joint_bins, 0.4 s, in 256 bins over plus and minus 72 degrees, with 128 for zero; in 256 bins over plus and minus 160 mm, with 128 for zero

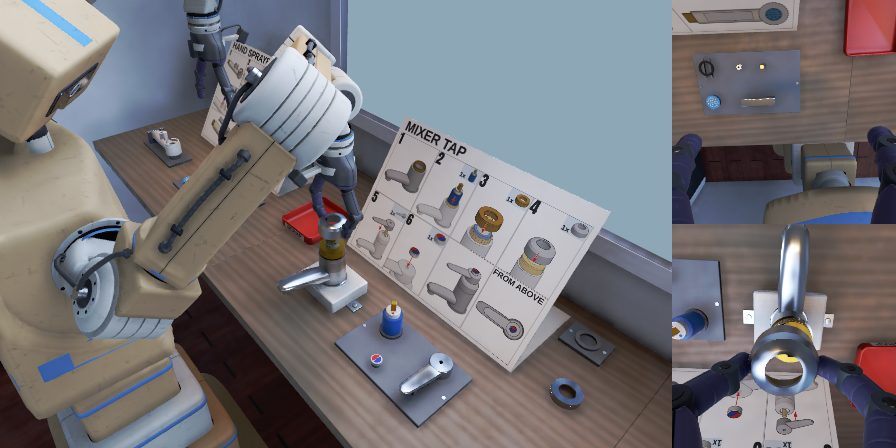R joints 144 21 -123 98 -73 44 70, 397 -221 169, 0 0 -100, 0 100 0, 45, tips 0 -31 146, 0 30 146. L joints 155 1 -126 75 -84 66 -123, 382 148 270, 0 0 -100, 0 -100 0, 126, tips 0 75 146, 0 -74 147. Torso joints 380. Base. Camera -17 -727 677, 50 61 -62, 77 -64 0

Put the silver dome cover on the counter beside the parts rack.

136 145 121 143 126 125 122 61 128 128 128 128 128 128 128 128 128 128 128 128 128 255 128 128 128 128 128 128 128 128 128 128
